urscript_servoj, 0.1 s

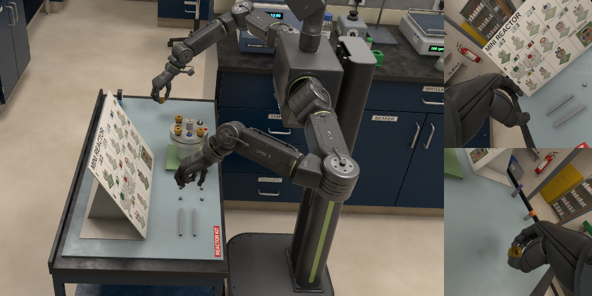R joints 91 69 -117 98 91 -27 -7, 522 -319 72, 1 -1 -100, 83 56 0, 18, tips 12 23 104, 20 53 105, 4 55 105, -9 35 47, -18 35 43. L joints 125 101 -122 132 65 -65 37, 408 371 207, 0 0 -100, -100 0 0, 33, tips 12 -17 104, 20 -62 106, 5 -62 105, -8 -34 55, -18 -33 50. Torso joints 730. Base. Camera 452 1534 1146, -8 -82 -57, -100 4 8
servoj([1.5863, 1.2028, -2.0441, 1.7110, 1.5817, -0.4692, -0.1268]) # right
rq_move(198) # right
set_thumb([0.012, 0.023, 0.104]) # right
set_index([0.020, 0.053, 0.105]) # right
set_middle([0.004, 0.055, 0.105]) # right
set_ring([-0.009, 0.035, 0.047]) # right
set_little([-0.018, 0.035, 0.043]) # right
servoj([2.1758, 1.7652, -2.1336, 2.3105, 1.1399, -1.1326, 0.6389]) # left
rq_move(152) # left
set_thumb([0.012, -0.017, 0.104]) # left
set_index([0.020, -0.062, 0.106]) # left
set_middle([0.005, -0.062, 0.105]) # left
set_ring([-0.008, -0.034, 0.055]) # left
set_little([-0.018, -0.033, 0.050]) # left
set_torso([0.730])
set_base([0.000, 0.000, 0.0000])

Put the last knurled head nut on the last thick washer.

servoj([1.6583, 1.2108, -2.0336, 1.8618, 1.6519, -0.5608, -0.2712]) # right
rq_move(244) # right
set_thumb([0.013, 0.041, 0.098]) # right
set_index([0.018, 0.044, 0.102]) # right
set_middle([0.004, 0.045, 0.101]) # right
set_ring([-0.009, 0.036, 0.047]) # right
set_little([-0.018, 0.035, 0.042]) # right
servoj([2.1748, 1.7651, -2.1350, 2.3103, 1.1381, -1.1307, 0.6394]) # left
rq_move(153) # left
set_thumb([0.012, -0.016, 0.104]) # left
set_base([0.000, 0.000, -0.0001])
